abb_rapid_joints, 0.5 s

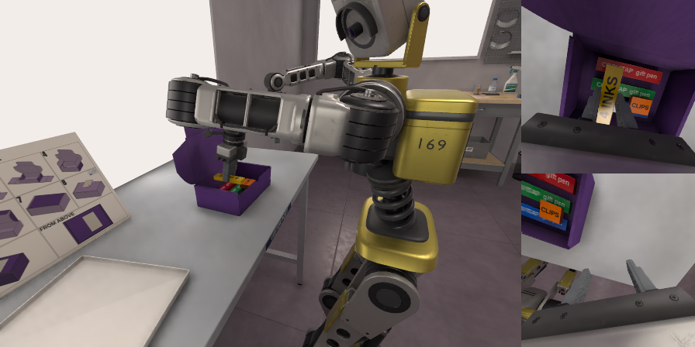R joints 118 58 -119 112 102 -81 14, 406 -262 162, 0 0 -100, 59 -81 0, 64. L joints 98 12 -107 92 85 -73 84, 460 -4 93, 21 1 -98, 3 -100 0, 27. Torso joints 444. Base. Camera 10 643 438, 42 -82 -40, -90 -44 -3
T_ROB_R: MoveAbsJ [118.4,58.1,-118.6,112.2,102.1,-80.9,13.5], vmax, fine, tool0;
T_ROB_R: g_MoveTo 64.2;
T_ROB_L: MoveAbsJ [97.5,11.6,-106.7,92.4,84.6,-73.2,83.7], vmax, fine, tool0;
T_ROB_L: g_MoveTo 26.7;
Set_torso [444.3];
Set_base [0.0,0.0,0.0];

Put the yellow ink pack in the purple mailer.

T_ROB_R: MoveAbsJ [118.0,58.1,-118.8,112.3,101.8,-80.5,13.6], vmax, fine, tool0;
T_ROB_L: MoveAbsJ [92.2,9.9,-110.7,89.7,79.5,-68.3,85.1], vmax, fine, tool0;
T_ROB_L: g_MoveTo 16.9;
Set_torso [447.7];
